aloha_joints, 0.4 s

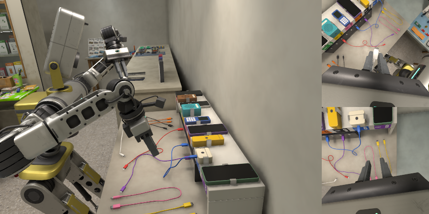R joints 131 75 -108 110 99 -87 23, 436 -343 234, 36 7 -93, 20 -98 0, 27. L joints 123 46 -66 120 121 -87 29, 305 76 366, 28 -45 -85, -84 -54 0, 15. Torso joints 330. Base. Camera 472 -953 610, -1 93 -37, 100 -1 -6
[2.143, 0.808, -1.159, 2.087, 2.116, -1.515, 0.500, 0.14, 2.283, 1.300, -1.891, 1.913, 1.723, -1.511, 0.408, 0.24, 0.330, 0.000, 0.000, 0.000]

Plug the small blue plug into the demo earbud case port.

[2.090, 1.031, -1.207, 2.270, 2.047, -1.492, 0.553, 0.00, 2.286, 1.298, -1.889, 1.910, 1.725, -1.516, 0.408, 0.24, 0.328, 0.000, 0.000, 0.000]
